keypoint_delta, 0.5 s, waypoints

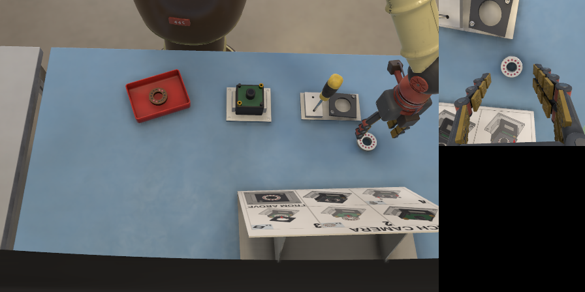R 398 946 399, 0 100 0, 98 0 19, 75. Base. Camera 1029, 1 94 35, 100 -1 0

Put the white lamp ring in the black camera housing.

R500558500509499501491500497 B500500500
